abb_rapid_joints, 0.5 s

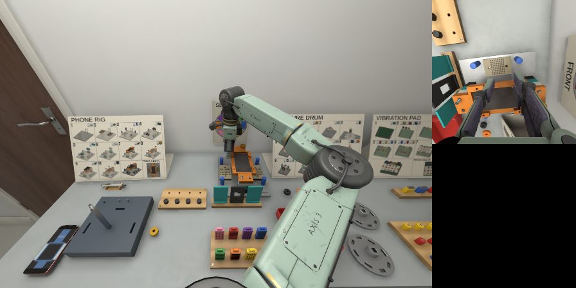R joints 52 103 -81 90 -78 99 -44, 765 -57 136, 1 -1 -100, 99 -12 1, 37. Torso joints 612. Base. Head 0 36. Camera 243 0 557, 81 0 -59, 0 -100 0
MoveAbsJ [52.1,102.9,-80.7,89.5,-77.5,99.2,-43.7], vmax, fine, tool0;
g_MoveTo 36.8;
Set_torso [611.6];
Set_base [0.0,0.0,0.0];
Set_head [0.0,36.0];

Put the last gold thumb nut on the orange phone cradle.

MoveAbsJ [52.9,103.2,-77.8,113.6,-72.8,95.5,-23.2], vmax, fine, tool0;
Set_head [0.1,36.0];
